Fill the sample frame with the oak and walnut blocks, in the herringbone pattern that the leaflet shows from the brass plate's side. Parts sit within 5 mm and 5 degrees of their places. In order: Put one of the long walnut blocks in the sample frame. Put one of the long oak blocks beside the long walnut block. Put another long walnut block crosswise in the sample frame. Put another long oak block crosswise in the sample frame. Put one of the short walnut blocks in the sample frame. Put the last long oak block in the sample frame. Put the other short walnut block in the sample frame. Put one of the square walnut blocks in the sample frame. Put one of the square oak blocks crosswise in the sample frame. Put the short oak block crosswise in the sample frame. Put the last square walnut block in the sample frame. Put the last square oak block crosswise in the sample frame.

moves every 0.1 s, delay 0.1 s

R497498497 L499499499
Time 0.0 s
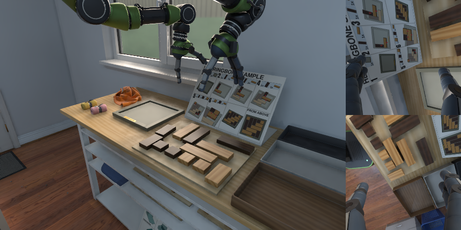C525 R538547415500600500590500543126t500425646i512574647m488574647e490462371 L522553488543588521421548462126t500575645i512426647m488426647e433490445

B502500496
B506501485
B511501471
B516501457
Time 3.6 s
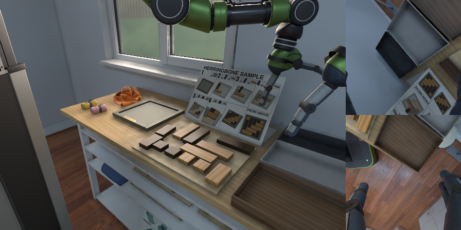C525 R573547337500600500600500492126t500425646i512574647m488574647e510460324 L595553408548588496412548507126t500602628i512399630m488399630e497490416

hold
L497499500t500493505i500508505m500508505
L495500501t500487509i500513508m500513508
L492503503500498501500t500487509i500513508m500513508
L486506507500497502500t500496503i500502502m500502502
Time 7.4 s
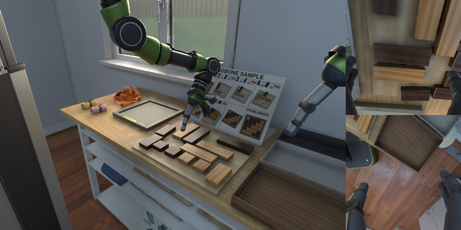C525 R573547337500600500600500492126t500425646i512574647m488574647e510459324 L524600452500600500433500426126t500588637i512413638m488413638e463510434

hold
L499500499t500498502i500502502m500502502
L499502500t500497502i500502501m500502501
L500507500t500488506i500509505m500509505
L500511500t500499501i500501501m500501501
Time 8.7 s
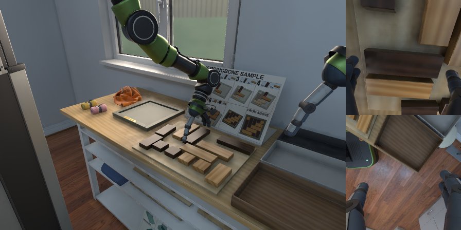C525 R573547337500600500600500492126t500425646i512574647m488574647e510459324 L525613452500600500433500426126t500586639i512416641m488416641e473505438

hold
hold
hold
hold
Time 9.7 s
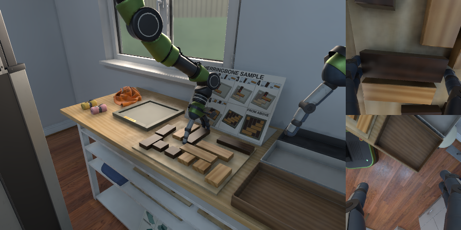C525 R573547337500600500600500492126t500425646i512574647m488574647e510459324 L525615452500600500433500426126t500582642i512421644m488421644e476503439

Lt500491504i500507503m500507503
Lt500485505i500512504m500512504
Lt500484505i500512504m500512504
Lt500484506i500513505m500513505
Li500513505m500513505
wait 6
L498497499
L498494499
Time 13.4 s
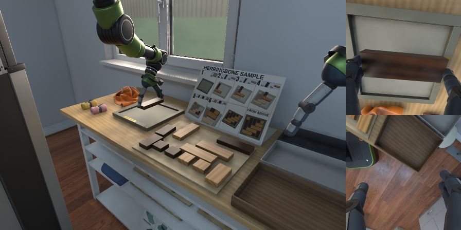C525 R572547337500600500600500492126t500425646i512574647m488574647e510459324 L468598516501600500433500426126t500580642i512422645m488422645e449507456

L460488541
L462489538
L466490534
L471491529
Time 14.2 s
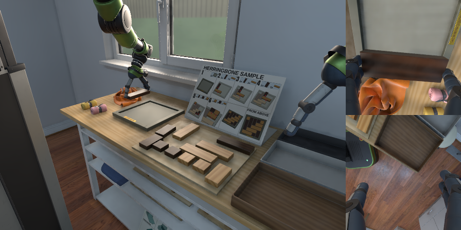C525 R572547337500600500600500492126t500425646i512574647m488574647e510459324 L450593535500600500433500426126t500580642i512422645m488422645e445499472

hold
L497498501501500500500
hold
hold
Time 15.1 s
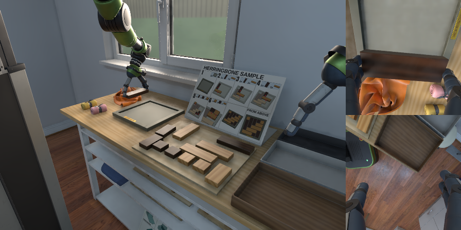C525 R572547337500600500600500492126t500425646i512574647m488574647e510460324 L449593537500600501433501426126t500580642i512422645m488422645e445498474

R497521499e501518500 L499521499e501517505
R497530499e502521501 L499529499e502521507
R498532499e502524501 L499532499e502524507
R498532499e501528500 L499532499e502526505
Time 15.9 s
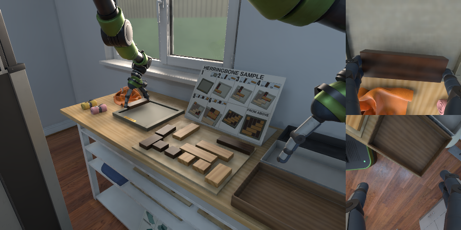C525 R572564338500600500600500492126t500425646i512574647m488574647e510474324 L449609537500600500433500426126t500580642i512422645m488422645e445512476

hold
hold
hold
hold
L499499498
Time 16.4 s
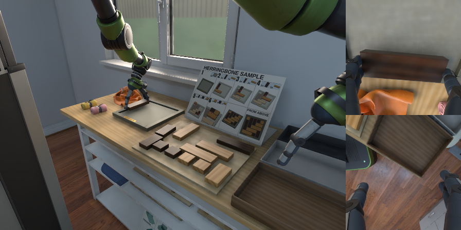C525 R572565337500600500600500492126t500425646i512574647m488574647e510477324 L449610537500600501433501426126t500580642i512422645m488422645e445515475

L499500497
L499501497
L499503498499500500500
L499504498
L499504499
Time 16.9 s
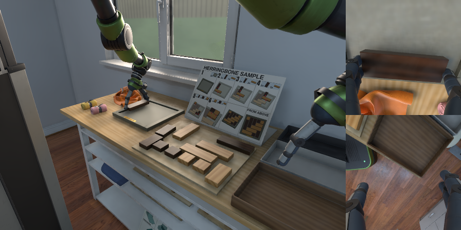C525 R572565337500600500600500492126t500425646i512574647m488574647e510476324 L449611537500600500433500426126t500580642i512422645m488422645e445514476

L499503499
L499502499
Re498504500
hold
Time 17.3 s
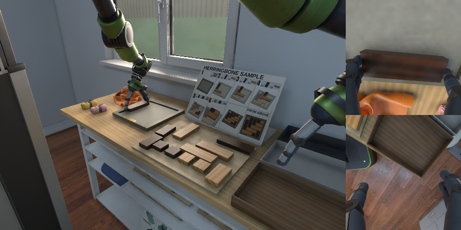C525 R572565337500600500600500492126t500425646i512574647m488574647e510476324 L449613537500600500433500426126t500580642i512422645m488422645e445513477

hold
hold
hold
L500499499
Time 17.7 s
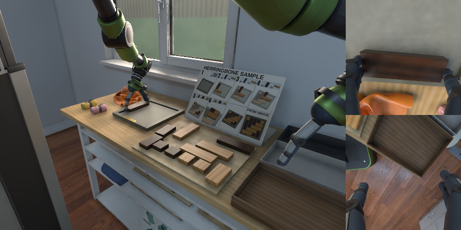C525 R572565337500600500600500492126t500425646i512574647m488574647e510477324 L449613537500600500433500426126t500580642i512422645m488422645e445513477

L500500499501500499500
L500502499
L499503499
hold
L499501500
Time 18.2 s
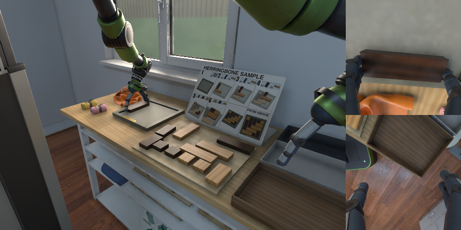C525 R572565337500600500600500492126t500425646i512574647m488574647e510477324 L449614537501600500433501426126t500580642i512422645m488422645e445513477

hold
L499500499
hold
hold
hold
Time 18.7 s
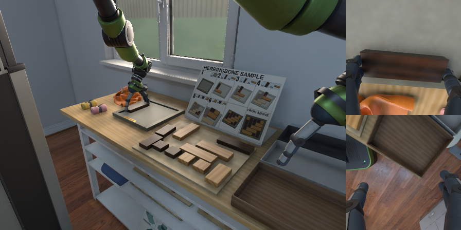C525 R572565337500600500600500492126t500425646i512574647m488574647e510477324 L449614537501600500433501426126t500580642i512422645m488422645e445512478

hold
L499500498
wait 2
L499501498t500492503i500506502m500506502
Lt500501500i500501500m500501500
Lt500502499i500499499m500499499
Lt500503499i500498499m500498499
Lt500503498i500496498m500496498
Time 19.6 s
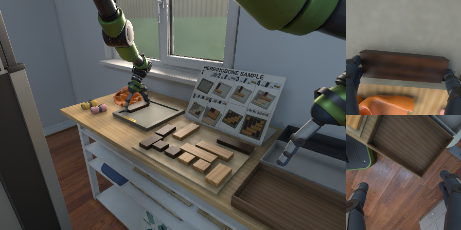C525 R572565337500600500600500492126t500425646i512574647m488574647e510477324 L449615537501600500433501426126t500583641i512420643m488420643e446512478

hold
Li500496497m500496497
hold
L499498499
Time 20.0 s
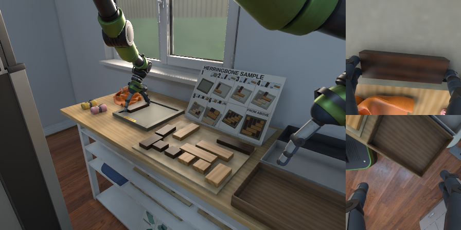C525 R572565337500600500600500492126t500425646i512574647m488574647e510477324 L449615537501600500433501426126t500585640i512417641m488417641e445512478

hold
Lt500501500
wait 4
L499496499
L499493499
L499485499503500498500t500500499
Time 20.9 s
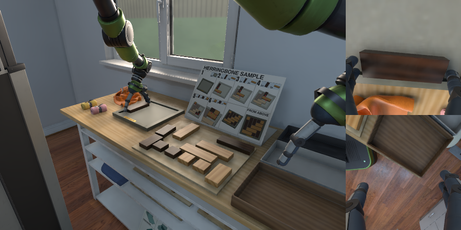C525 R572565337500600500600500492126t500425646i512574647m488574647e510477324 L449614537501600500433501426126t500586639i512415640m488415640e445513478

L500477498505499496500
L503473491507496494500
L507472483508492493500
L512477474509488493500
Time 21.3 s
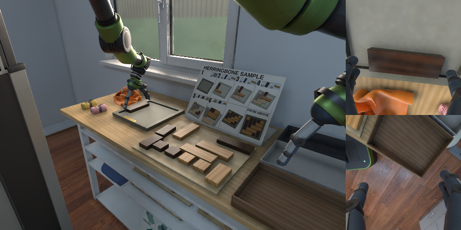C525 R572565337500600500600500492126t500425646i512574647m488574647e510477324 L449609537504600504434506425126t500586639i512415640m488415640e443519469

L516483468509484493500
L519487464510480493500
L521489463510478494500
L521490463510477494500
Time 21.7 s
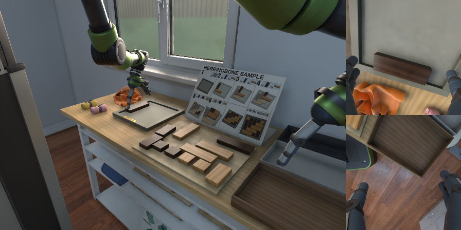C525 R572565337500600500600500492126t500425646i512574647m488574647e510477324 L455603527510598517450520416126t500586638i512415640m488415640e440529447

L520491464509476495500
L520493465507476496500
L519496467504476498500
L519498468500476499500
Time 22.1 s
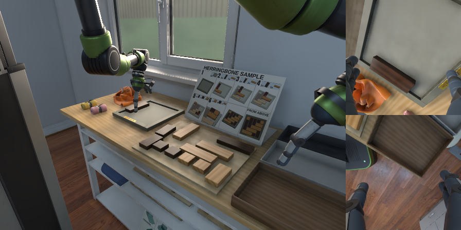C525 R572565337500600500600500492126t500425646i512574647m488574647e510477324 L461600517509595528471530409126t500586638i512415640m488415640e438532435

L518500469498476500500
L518502470496476500500
L517504470494476499500
L517505471492476499500
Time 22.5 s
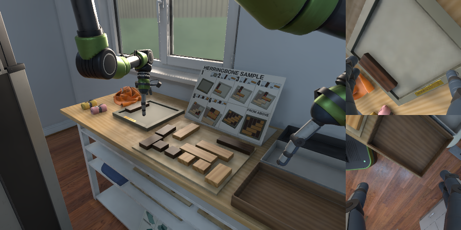C525 R572565337500600500600500492126t500425646i512574647m488574647e510477324 L467600508501596529496529405126t500586638i512415640m488415640e437532428

L517505471490476498500
L517506471489476497500
L517506471489476496500
L518506470489476496500
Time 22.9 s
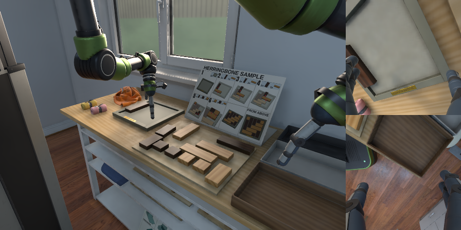C525 R572565337500600500600500492126t500425646i512574647m488574647e510477324 L473602499496598520522520404126t500586638i512415640m488415640e436533426

L519506469490476495500
L519506468490476495500
L520506466491476494500
L521504463493476495500
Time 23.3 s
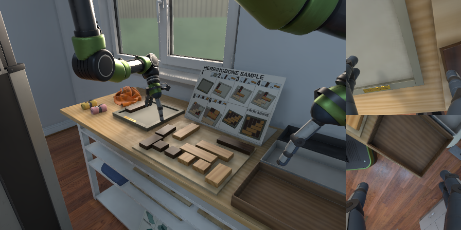C525 R572565337500600500600500492126t500425646i512574647m488574647e510477324 L479604489496600508547508412126t500586638i512415640m488415640e435533424

L524502460496476497500
L526500454498480498500
L530499450500484499500
L531498447500490499500
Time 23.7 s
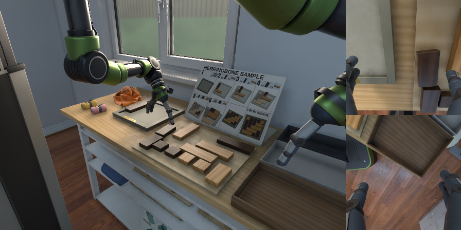C525 R572565337500600500600500492126t500425646i512574647m488574647e510477324 L487606477498600501568502427126t500586638i512415640m488415640e431533417

L533498445
L534499445
L534499444
L534499444
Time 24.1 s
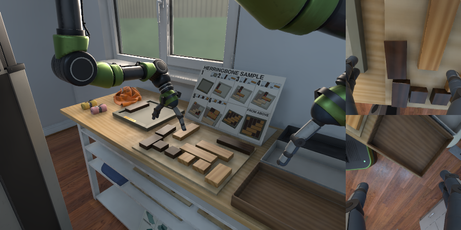C525 R572565337500600500600500492126t500425646i512574647m488574647e510477324 L498605458498600501574502433126t500586638i512415640m488415640e423532412

L534498443
L535498443
L534498444
L533498446
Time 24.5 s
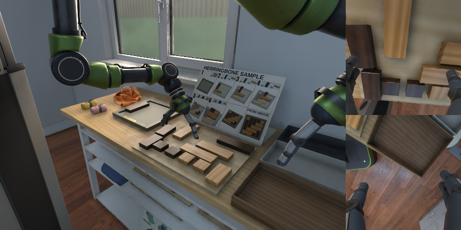C525 R572565337500600500600500492126t500425646i512574647m488574647e510477324 L509605440498600501574502433126t500586638i512415640m488415640e420532415

L531499450
L527500455
L523501462
L517506472
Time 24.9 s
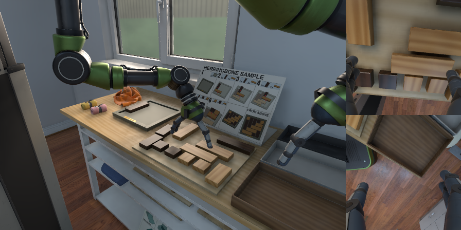C525 R572565337500600500600500492126t500425646i512574647m488574647e510477324 L518605426498600501574502433126t500586638i512415640m488415640e422532418

L511511481
L505513490
L502510496
L500506498
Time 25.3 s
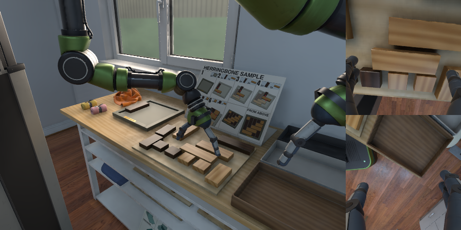C525 R572565337500600500600500492126t500425646i512574647m488574647e510477324 L523608418499600501574502433126t500586638i512415640m488415640e426532420

hold
hold
hold
L499500500
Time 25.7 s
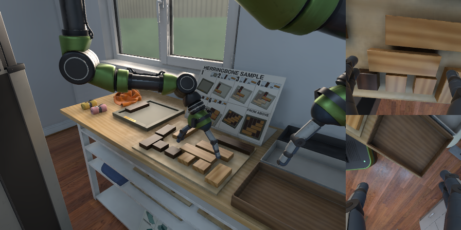C525 R572565337500600500600500492126t500425646i512574647m488574647e510477324 L523610418499600501574501433126t500585639i512416640m488416640e426532420

hold
Lt500498501i500501501m500501501
L499500500i500502501m500502501
L500501500t500499501i500501501m500501501
L500503501t500498501i500503501m500503501
L500505501t500500501i500500501m500500501
L500507501t500497501i500503501m500503501
L500509501t500501500i500499500m500499500
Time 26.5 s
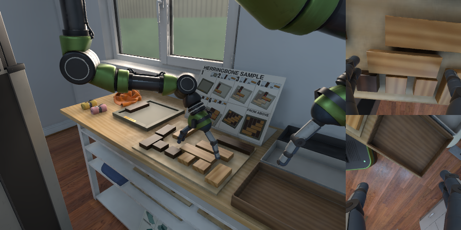C525 R572565337500600500600500492126t500425646i512574647m488574647e510477324 L523611419499600501574501433126t500584640i512417641m488417641e427533420

L500509500
L500507500
L499505500
L499504500
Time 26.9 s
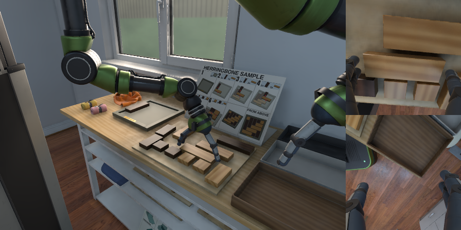C525 R572565337500600500600500492126t500425646i512574647m488574647e510477324 L523614419499600501574501433126t500585640i512416641m488416641e428533420

hold
hold
hold
hold
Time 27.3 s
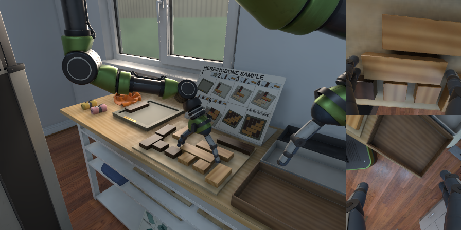C525 R572565337500600500600500492126t500425646i512574647m488574647e510477324 L523615419499600501574501433126t500585640i512416641m488416641e428533420

Lt500494504i500506504m500506504
hold
Lt500493504i500507504m500507504
Lt500498500i500503501m500508503
Lt500492503i500506502m500506502
Lt500486505i500510503m500509503
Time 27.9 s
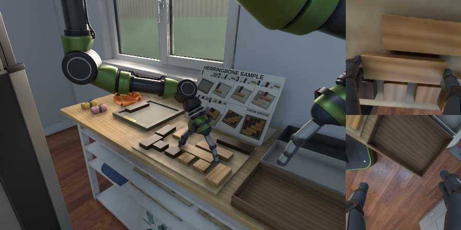C525 R572565337500600500600500492126t500425646i512574647m488574647e510477324 L523615419499600501574501433126t500581642i512421644m488422644e428533420

Lt500481507i500512504m500511504
Li500512505m500512505
hold
Li500513505
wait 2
L498498500
L498496500
L499490500
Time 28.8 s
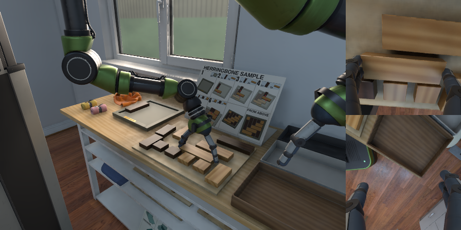C525 R572565337500600500600500492126t500425646i512574647m488574647e510477324 L523614419499600501574501433126t500579643i512422644m488422645e428533420

L499484500
L498478502
L494476505
L486480514
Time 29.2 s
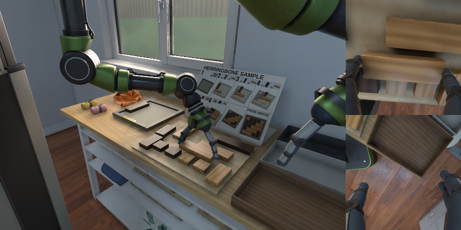C525 R572565337500600500600500492126t500425646i512574647m488574647e510477324 L523609420499600501574501433126t500579643i512422644m488422645e426532420

L478487523
L469493532
L464497538
L460499542
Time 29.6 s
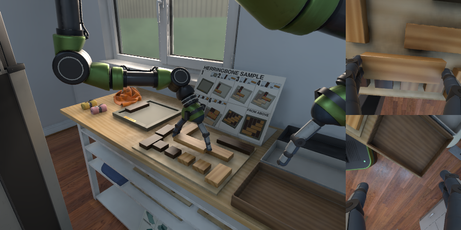C525 R572565337500600500600500492126t500425646i512574647m488574647e510477324 L516606427499600501574501433126t500579643i512422644m488422645e422532418

L458499544
L458499546
L458499546
L458499547
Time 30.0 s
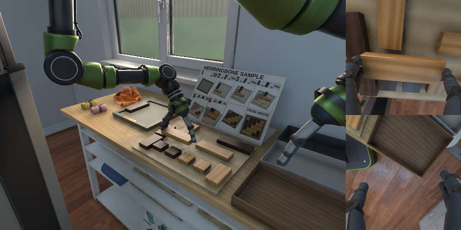C525 R572565337500600500600500492126t500425646i512574647m488574647e510477324 L502606443500600500574500433126t500579643i512422644m488422645e417531410

L457499547
L457500547
L457500547
L457500547
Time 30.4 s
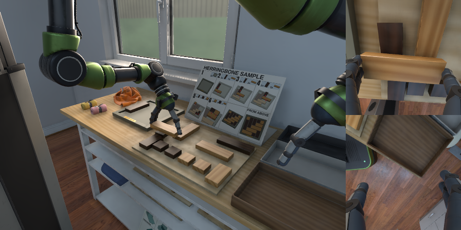C525 R572565337500600500600500492126t500425646i512574647m488574647e510477324 L491606456500600500574500433126t500579643i512422644m488422645e419530406

L457499547
L457499547
L456499548
L455499548
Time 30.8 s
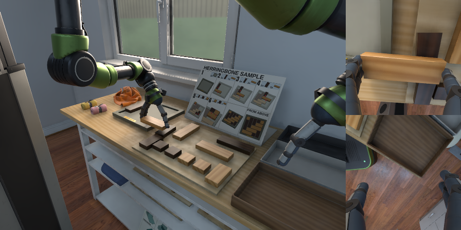C525 R572565337500600500600500492126t500425646i512574647m488574647e510477324 L476606473500600500574500433126t500579643i512422644m488422645e428532408

L456499548
L456499547
L457499546500501501500
L458498546
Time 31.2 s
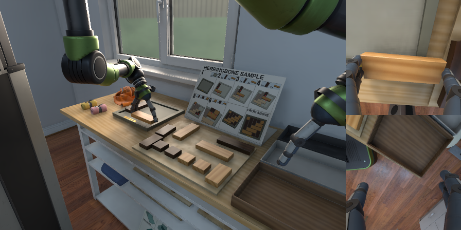C525 R572565337500600500600500492126t500425646i512574647m488574647e510477324 L463606488500600500574500433126t500579643i512422644m488422645e433533417

L459498546
L461498543
L464499538
L469499532
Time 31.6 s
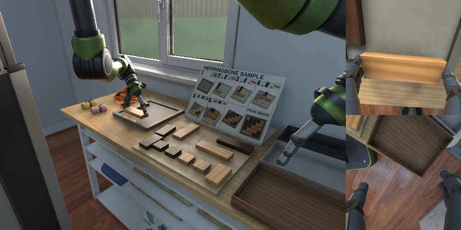C525 R572565337500600500600500492126t500425646i512574647m488574647e510477324 L452606500500600500574500432126t500579643i512422644m488422645e434533427

L474500527
L480502520
L485505514
L491506508
